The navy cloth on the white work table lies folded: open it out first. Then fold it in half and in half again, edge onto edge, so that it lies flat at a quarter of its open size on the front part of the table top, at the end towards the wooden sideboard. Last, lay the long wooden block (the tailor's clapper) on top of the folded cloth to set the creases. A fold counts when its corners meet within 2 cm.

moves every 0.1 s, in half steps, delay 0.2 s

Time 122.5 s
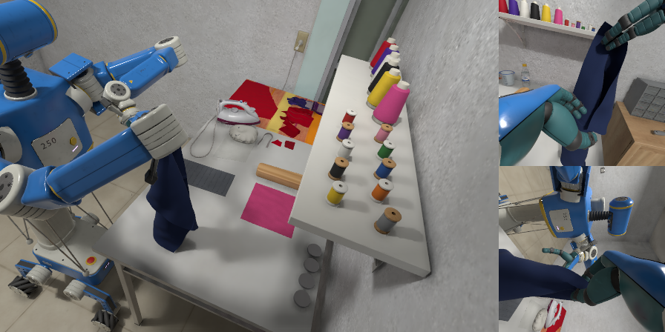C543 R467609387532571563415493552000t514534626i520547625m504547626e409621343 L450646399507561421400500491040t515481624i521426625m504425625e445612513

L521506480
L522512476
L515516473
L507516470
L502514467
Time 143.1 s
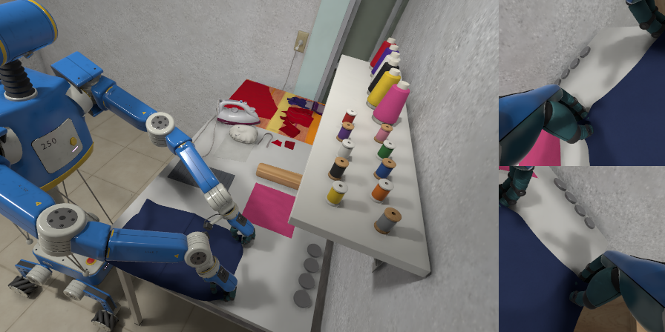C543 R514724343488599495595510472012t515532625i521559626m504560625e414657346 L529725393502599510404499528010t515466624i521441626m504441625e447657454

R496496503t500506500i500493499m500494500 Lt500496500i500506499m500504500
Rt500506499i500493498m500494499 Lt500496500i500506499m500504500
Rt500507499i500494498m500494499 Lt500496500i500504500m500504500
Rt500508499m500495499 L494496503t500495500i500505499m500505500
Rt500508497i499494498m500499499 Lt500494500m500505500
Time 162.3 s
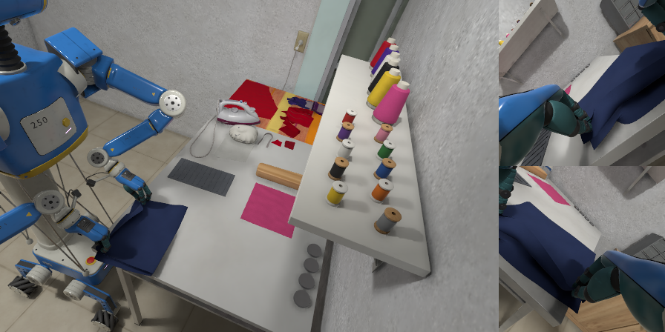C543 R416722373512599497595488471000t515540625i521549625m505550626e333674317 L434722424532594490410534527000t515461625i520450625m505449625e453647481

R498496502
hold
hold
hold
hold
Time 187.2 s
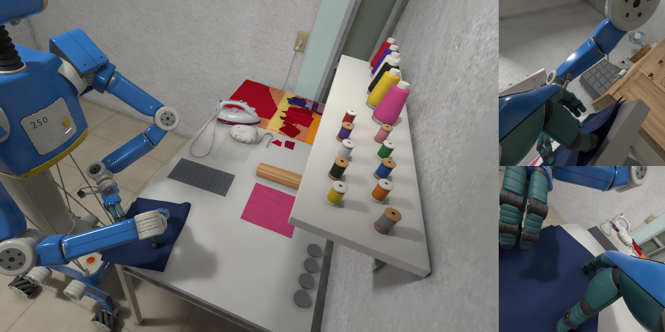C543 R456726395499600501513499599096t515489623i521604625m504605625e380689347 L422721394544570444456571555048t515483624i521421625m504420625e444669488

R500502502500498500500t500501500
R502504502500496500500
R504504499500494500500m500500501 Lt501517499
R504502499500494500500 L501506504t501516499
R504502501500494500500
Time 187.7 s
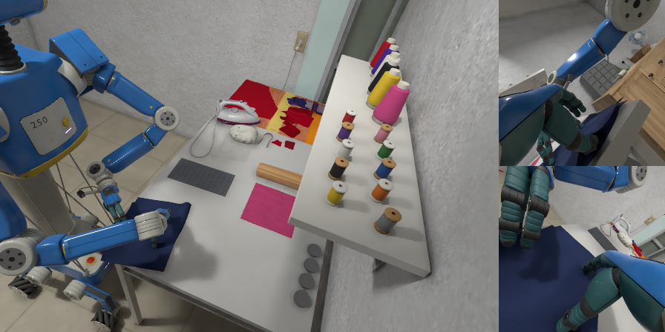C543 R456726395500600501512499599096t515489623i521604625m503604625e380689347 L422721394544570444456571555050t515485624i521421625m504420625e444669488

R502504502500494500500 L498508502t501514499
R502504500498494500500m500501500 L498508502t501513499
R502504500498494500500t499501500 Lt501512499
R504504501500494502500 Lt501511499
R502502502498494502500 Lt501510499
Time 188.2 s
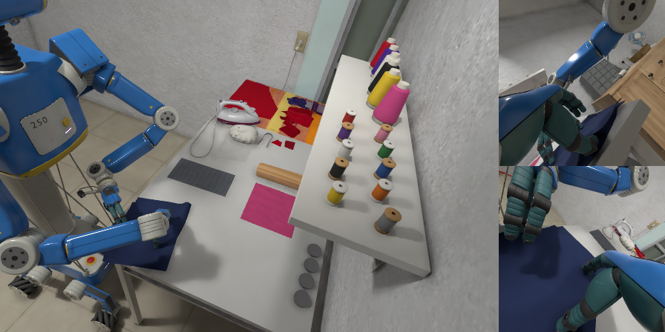C543 R457726395500600502506498600096t516489623i521604625m504604626e382687347 L422721394544571444456571555051t515486623i521421625m504420625e444669488

Rm500501500 Lt501508500
Rt498501500 Lt502506500
R498502500500500500500t499500500 L498506502t501506500
hold
R500502500 L498506500
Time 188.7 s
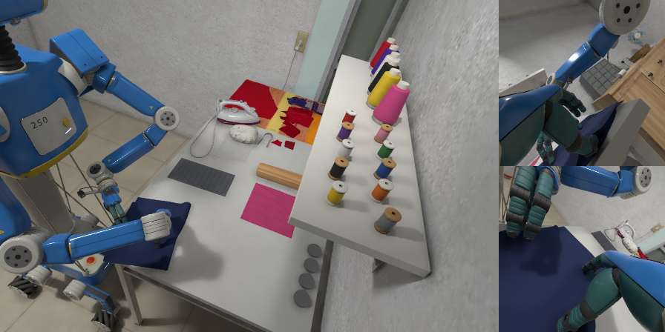C543 R458726395500600502502498600096t515490623i521604625m504604625e384687348 L423721395544571445455571555050t516486622i521421625m504420625e444669488

Lt501506500
R500498500500500500500 L500506502t501505501
R500482498t500500499
R497462494498502500500t500501499 L500506500t501505501
R490454479498506500500t500500501 Lt500506501
R482458461498512500500t500499501m500499500 L498506500
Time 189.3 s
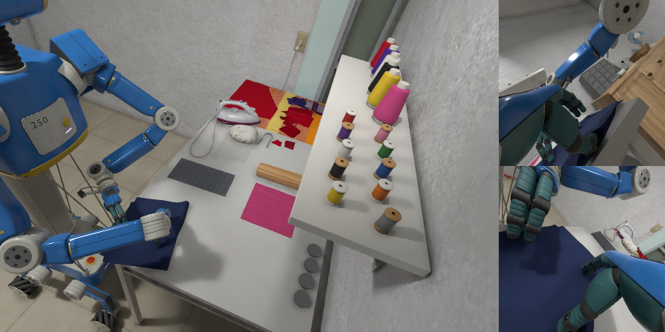C543 R458725395500600502502498600096t515490623i521604625m504605625e384686347 L422722395544571445455571555048t516483621i521421625m504420625e444669488

R473468444500518500500
R467472433500522500500
R466476427498524500500 L500506500t499508501
R468476425498522500500 L500506500t499508502
R478484447500516500500 Lt499509502
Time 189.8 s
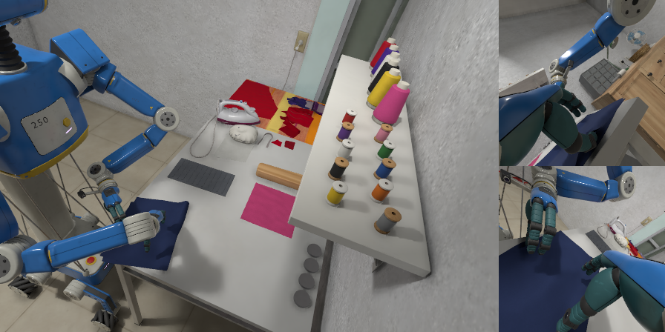C543 R453715383500600501514499599096t515489623i521604625m504604625e376686339 L422722395544571445455571555046t516481622i521421625m504420625e444669488

R492492477
Lt499510502
Lt499511502
Lt499512502
Lt499513501
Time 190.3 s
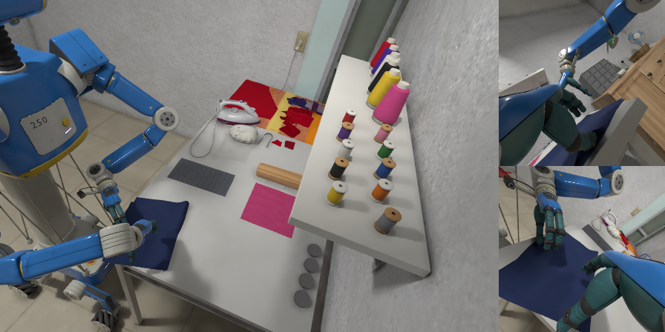C543 R448712372500600500526500597096t515489624i521604625m504604625e368685333 L422722395544571445455571555045t516480623i521421625m504420625e444669488

Lt499514501
R500500500 Lt499515501
Lt499516501
R500500502 Lt499517501
Lt499518500
L502506502
R502502500500498500500t500508501i500490501m500492500 L502504502502500500500t499519500
R508512499500492502500t500512501i500486501m500488500 L504500497
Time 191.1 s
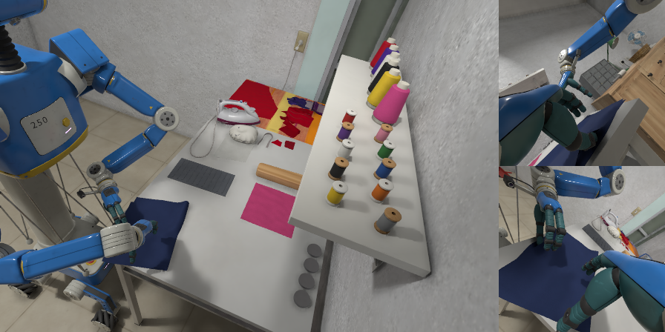C543 R448712372500600500526500597096t515489624i521604625m504604625e368685333 L422722395544571444455571555046t515481624i521421625m504420625e444669488

R512520500500490502500t500512501m500488500 L507496495502500500500
R512522500500492500500t500509500i500491499m500488500 L510498490
R512522500i500491500m500488500 L511502484
R508520500t500502498i500490500m500488500 L508504478t499509500
R506518499t500508499i500488500m500488500 L503506473t500507500e497502474
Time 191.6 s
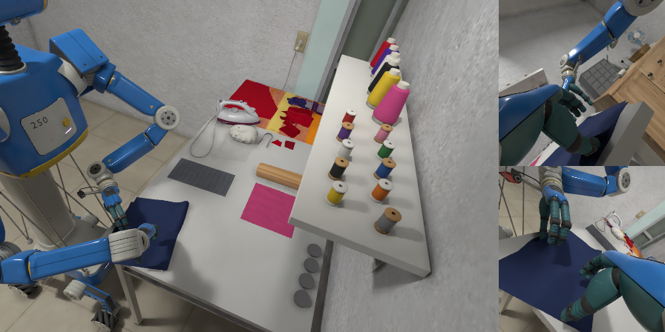C543 R450716372499600500520500598069t515504626i521588626m504589625e371685334 L424720393543572445455570556055t515490624i521421625m504420625e444668487

R504518499t500511500i500489500m500488500 L498506468t501506500
R504516499t500511500i500488500m500488500 L495508464t502505500
R504514501t500511500i500494500m500495500 L491506465t503504500
R504514501t500511500i500495500m500495500 L491504465t503504500
R502514500t500510500 L492504467t503503500
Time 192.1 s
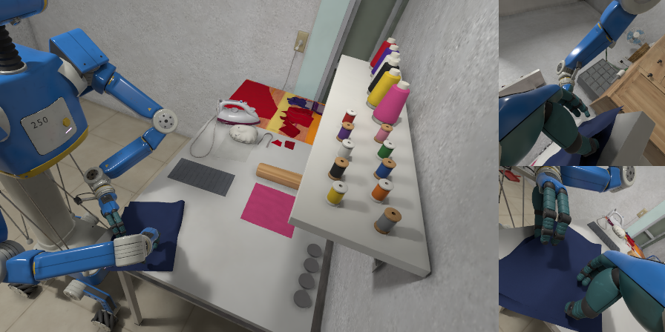C543 R452722372499600500520500598041t515514624i521571626m504571626e372686336 L424720385544572445455570556054t513490624i521421625m504420625e444668482

R500512500t500501499i500496499m500497499 L494504471t503503500e493504473
Rt501500500i501499500m500499500 L497502484t503502500
R500500500t500503499i500498499m500499499
Rt501510499i500494499m500497500 Lt502502501
Rt501516497i500490498m500495499 Lt502501501
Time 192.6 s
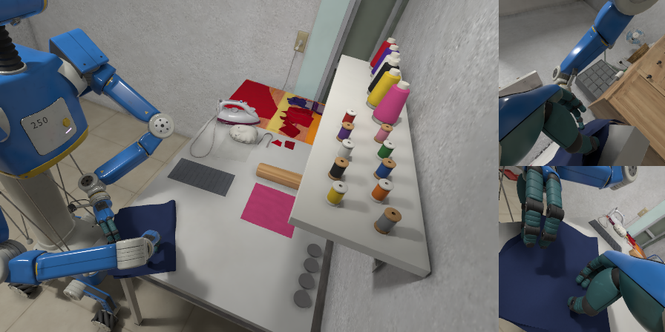C543 R453725372499600500520500598030t515522624i521567625m504567625e372686337 L422720378544572445455570556053t515488624i521421625m504420625e441670475

Rt500499501i500502501m500501501
Rt499496501i500506501 Lt501501500
R498496500 Lt500501500
hold
R498496502 Lt499501500
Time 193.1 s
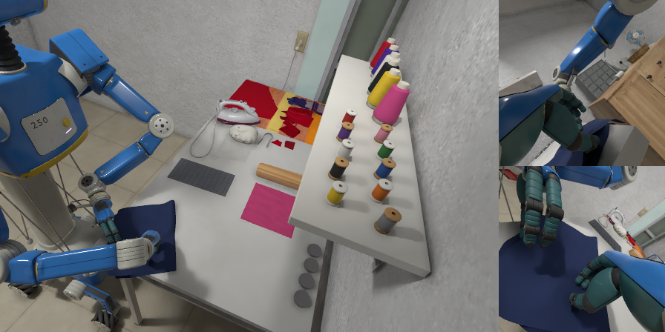C543 R453725372499600500520500598023t515528624i521566625m504567626e372686337 L422720378544571445455570556051t517487625i521421625m504420625e441670475

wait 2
R498500502 L498496502
R498502502 L498494502t499501500
R498502500 L500492498
R498502500 L500492492t499499500
L503494483
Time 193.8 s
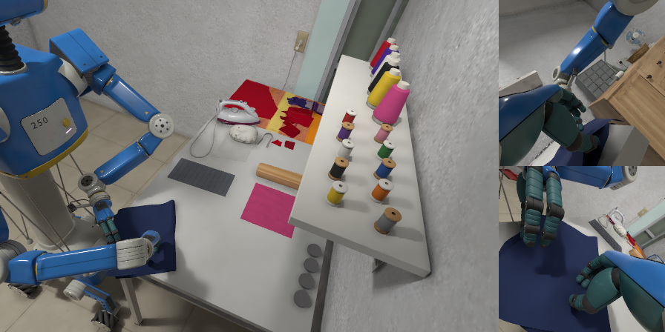C543 R453725372499600500520500598025t515527624i521567625m504567626e372686337 L422720378544572445455570556051t516487625i521421625m504420625e441670475

L506496477
Rm500501499 L507498472
L505500475
L503502483
L503504493
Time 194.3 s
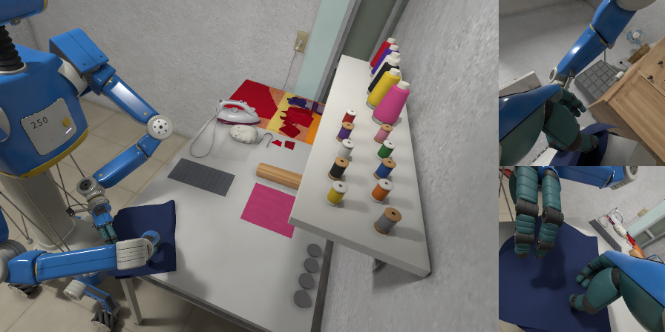C543 R453725372500600500520500598025t515527624i521568625m504567625e371686337 L423720372544571445455570556051t515486625i521421625m504420625e441670472

Rt500499501m500500501 L502502500
hold
hold
Rt501498500
hold
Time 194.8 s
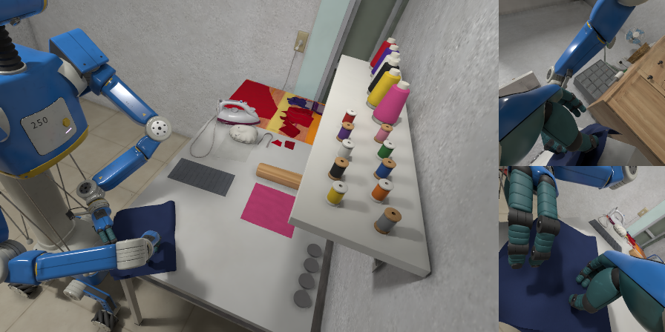C543 R453725372500600500520500598026t515527624i521568625m504568625e372686337 L424721370544571445455570556050t515486625i521421625m504420625e440671471

L500500502
L500506502
Rm500499500 L498512502
L498512500t500502500
Lt500505500
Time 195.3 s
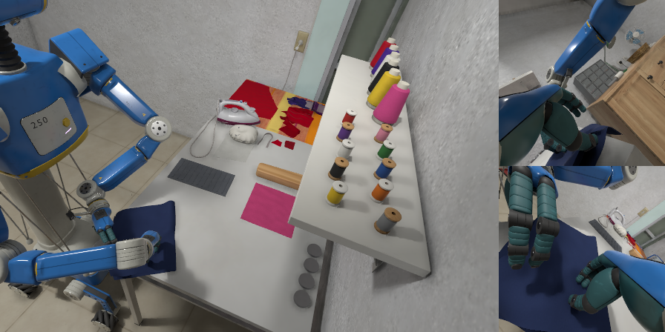C543 R453725372500600500520500598026t515526624i521568625m504568625e372686337 L424721370544571445455570556047t515483624i521421625m504420625e440671471

L502504500t500508500
L502504500t500509500
Lt500510500
Lt500511501
Rt500500501 Lt500512501
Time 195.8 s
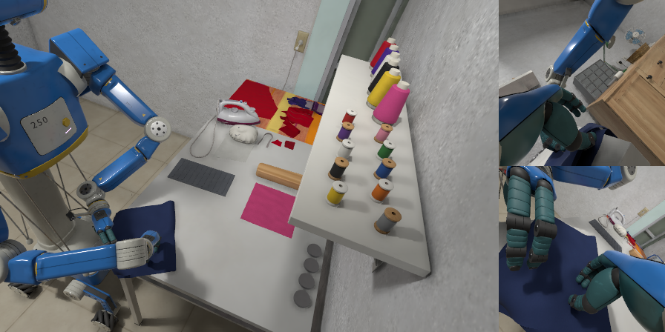C543 R453725372500600500520500598026t515526624i521567625m504567625e372686337 L424722370544571445455570556045t515480623i521421625m504420625e439672471

Rm500501500 L500506502t500513501
Lt501514501
Lt501515501
hold
Rt500499500 Lt500516501
R500502502t500499499 Lt500517501
R504502501 Lt500518500
R510500500 Lt500519500
R513500502 Lt501520500
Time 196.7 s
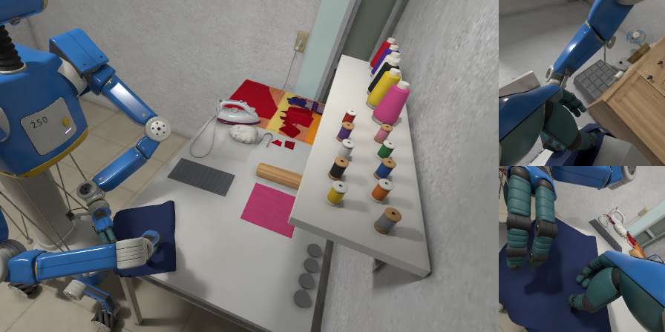C543 R453725372500600500520500598026t515526625i521567625m504568625e372686337 L424722370544571445455570555046t515481624i521421625m504420625e439672471

R511500502
R511500502t500501500m500499500 Lt501521500
R513500502t500504500i500497500 L500508502t500521499
R513500504t500510498i500494499m500497499 Lt500522499
R513500504t501514497i500491498m500495499
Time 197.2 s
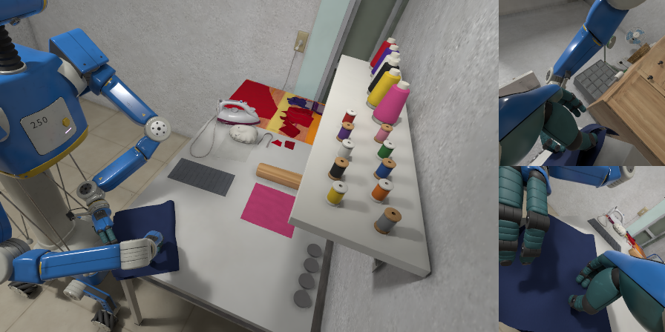C543 R455725372499600500520500598027t515526624i521567625m504568625e374686338 L424721370544571445455570555047t515482624i521421625m504420625e439672471

R511500502t500509498i500494498m500496499 L499508504t500522499
R510500500t500502500i500498500
Rt499497501i500501501
R502498502t499496501i500502501m500500501 L498508502
Rt499496501
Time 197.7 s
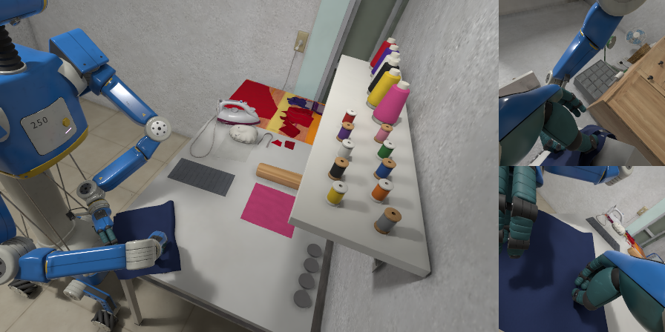C543 R458726372499600500520500598008t516538622i521559623m504563624e377685339 L424721370544571445455570555049t515485624i521421625m504420625e439672471

Lt500519498
Rt500497501i500502501 L499508504t501518498
Lt501517498
Lt501515499
Lt501513499
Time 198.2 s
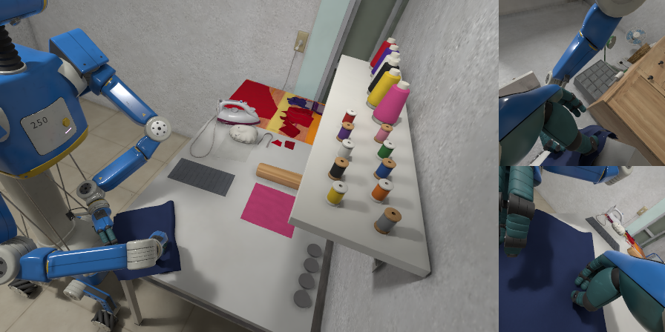C543 R459726372500600500520500598012t515534623i521561624m504562625e377685339 L424721370544571445455570555051t515487624i521421625m504420625e439672471

Lt501511499
Lt501510499
Lt501508499
Rt500498501
L498506502
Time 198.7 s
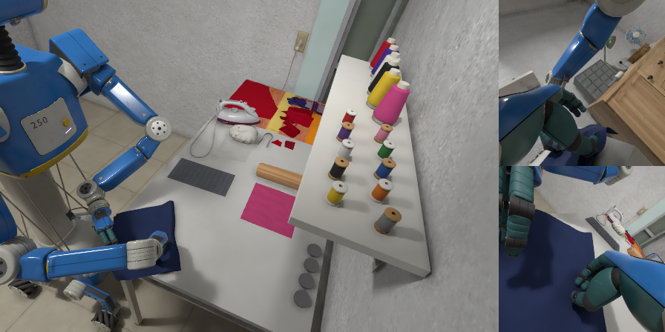C543 R459726372499600500520500598013t515533623i521560625m504562625e377685339 L424721370544571445455570556051t516487623i521421625m504420625e439672471

L498506502t500508500
L498508502t500508500
Lt500508500
Lt500508500
hold
Lt500508501
L500508500
L498496502t500507501
L496494503
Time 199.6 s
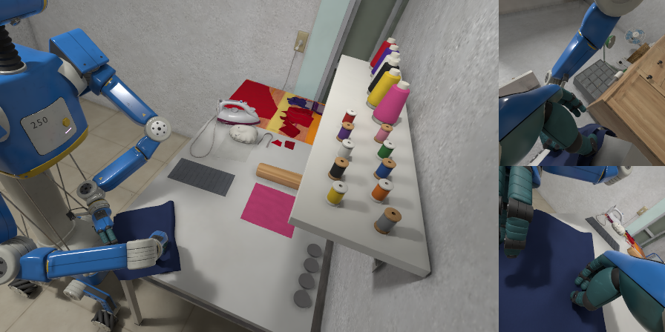C543 R459725372500600500520500598014t516533624i521561625m504562625e377684339 L424722370543571445455570556049t516484621i521421625m504420625e439672471

L495490507
L488484514
L487480519502502500500t500501501
L488482521504502501500t500496502
L497484525509504504500
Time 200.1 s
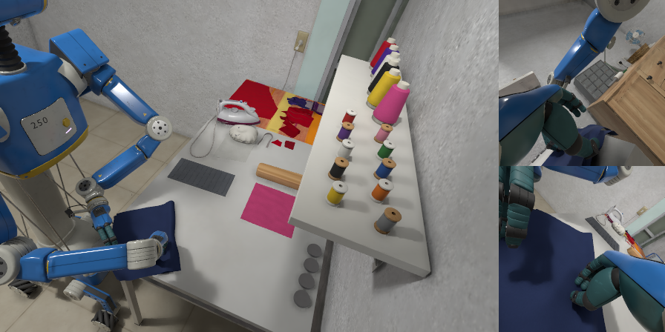C543 R459725372499600500520500598014t516533624i521561625m504562625e378684339 L422719372543572445455570556055t516491622i521421625m504420625e440672473

L505486528518510511500t500496501e533454524
L513486528525514516500e541434525
L515486528528516517500e539428525
L515488528528516517500e535426526
L513488526526514518500e531426523
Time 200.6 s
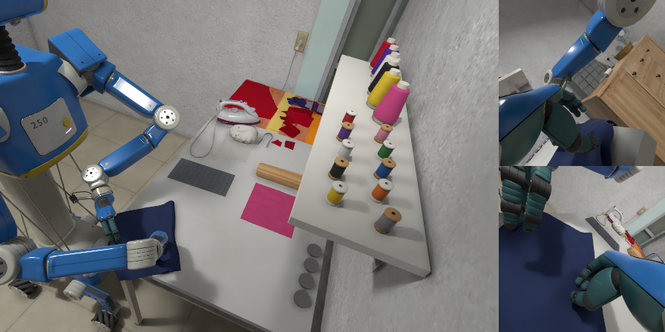C543 R459725372499600500520500598014t516533624i521561625m504562625e377684339 L423716379533583454455556570051t515487624i521421625m504420625e446663478

L513490526528514517500
L515494524528514517500
L518500519530514517500
L519508513529514515500
L518514509529514513500
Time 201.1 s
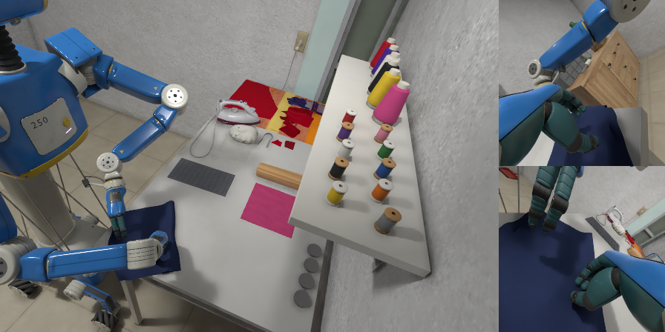C543 R459725372499600500520500598014t516533624i521561625m504562625e377684339 L426715386514596474460529587051t515486624i521421625m504420625e454643483

L518518509531514513500e500428457
L518518507526512509500
L513524506518508507500
L505530505509504504500
L501532504
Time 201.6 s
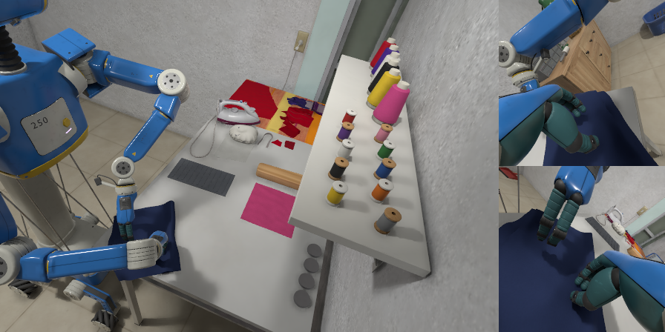C543 R459725372499600500520500598014t516533624i521561625m504562625e377685339 L431720389502600499469502595051t515486624i521421625m504420625e455625475

L500526502
hold
hold
Li500499500
hold
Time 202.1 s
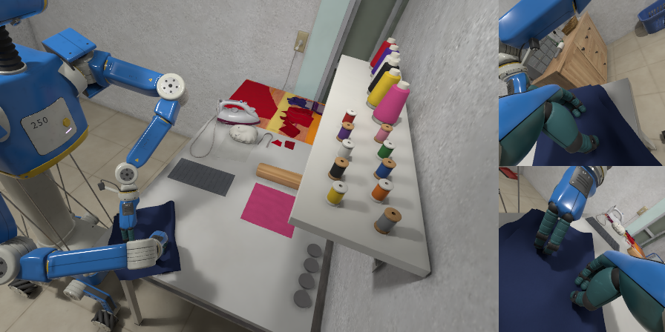C543 R459725372500600500520500598014t516533624i521561625m504562625e377685339 L431726390500600501470500595050t515486624i521421625m504421625e454628473

hold
hold
hold
R501502506500506500500 L504502511502506500500i500498501m500499501
R504502511500514500500 L513502524502514500500t499499501
R505502515500518500500 L518502531500516500500
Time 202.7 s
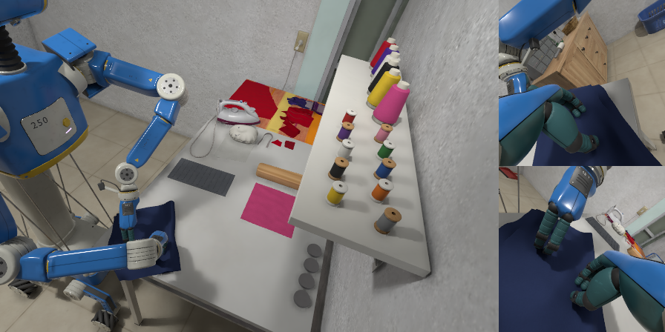C543 R459725372500600500520500598014t516533624i521561625m504562625e377685339 L431726390501600501470500595050t515486624i521421625m504421625e454629474

R507502515500518500500 L520502533500516502500
R505502513500518500500 L518502533502518502500i499501500
R504502511500518500500 L518502529502518500500t500500499
R500502510502518500500 L515502526502516500500i499502499
R499502506502518500500 L514502522502516500500i500502499
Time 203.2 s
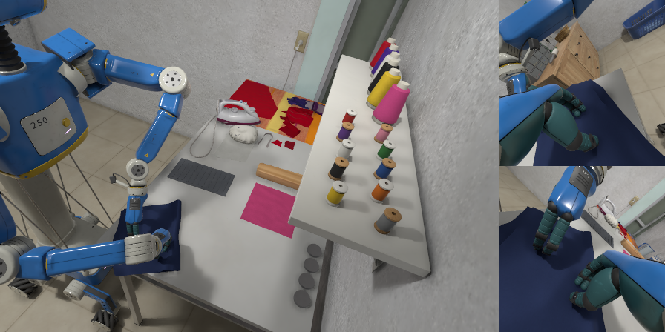C543 R460725375500600500534500594015t515531624i521561625m504562625e376687340 L435726396500600501485500599051t515485625i521419626m504420626e455624479

R497500505500518500500 L514502520502518502500m499501499
R494502501500518500500 L511502516500518502500
R491502498500518500500 L508502513500518500500
R489500494500518500500 L506500509502518500500
R488502490500518500500 L505500505502518500500
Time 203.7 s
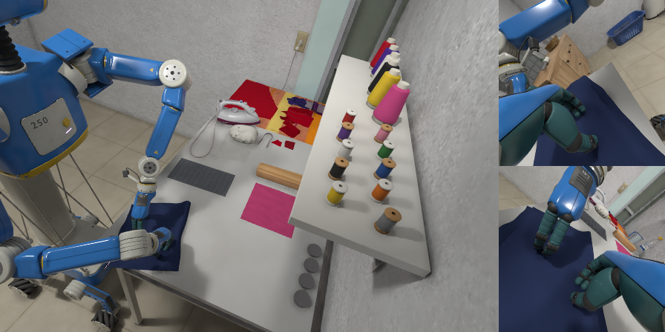C543 R460725376500600500549500587015t515532624i521562625m504562625e372689340 L439726401500600500501500600050t515485624i521421625m504420625e455619481

R486502488500518500500 L502502502502516500500i501500501m501501501
R483502485500518500500 L502502498500518500500
R481502485500518500500t500499500 L499502496500518500500
R480502481500518500500 L499502494502518500500
R480502481500518500500 L497502493502518500500i500498500m500499500
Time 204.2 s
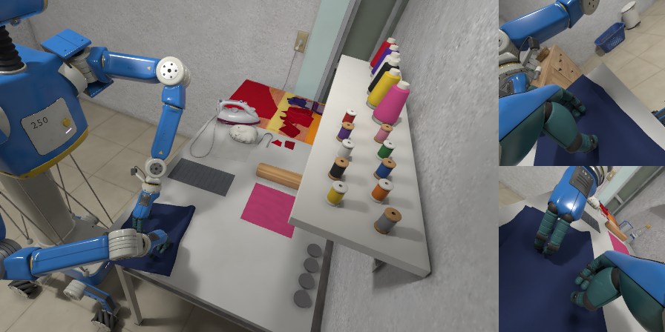C543 R457725373500600500563500578015t515532624i521562625m504562625e365691339 L440726401501600500517500599049t515485624i521421626m504421625e454614477

R487502486500512500500 L497502494502512500500
hold
R498502498
Li500498500
Lm500499500
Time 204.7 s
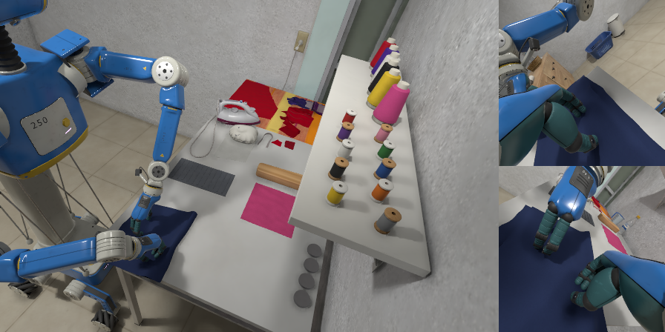C543 R454725370500600500571500570015t515532624i521562625m504562625e359693339 L440726400501600500529499596049t515485624i521421626m504421625e453612472

L500496500500500500500t500506501i500492500m500493500
L500482500t500507501i500489500m500491500
L506468501t500507500i500492500
L532466506i500498500m500498500
L559470509i500502500
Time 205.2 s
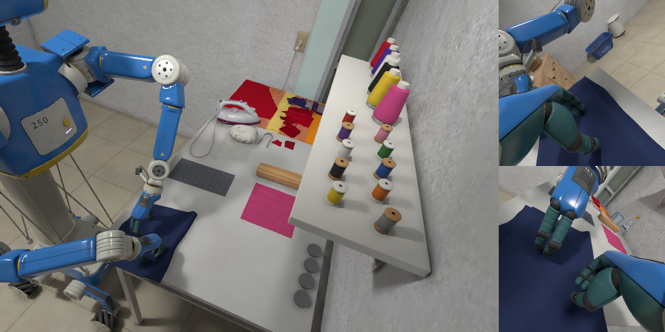C543 R454725370500600500571500570015t515532624i521562625m504562625e359693339 L441724400501600500529500596062t515490625i521413626m504414625e453611472

L579474512
L590478514
L590488514
L589494510
L587500508e505530495
